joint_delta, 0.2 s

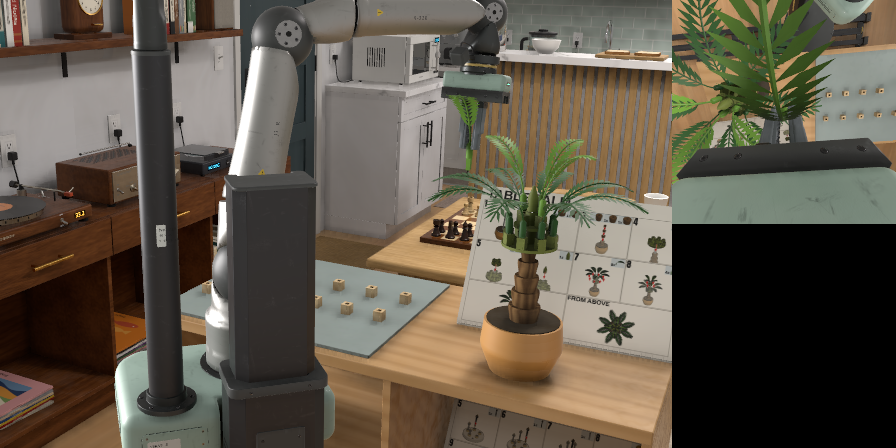R joints 28 13 -64 84 5 97 133, 89 -411 412, -10 11 -99, 71 71 1, 11. Torso joints 516. Base. Camera -1233 258 686, 91 -29 -28, -30 -95 2

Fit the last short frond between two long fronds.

R581544472489541500525490 B500500500
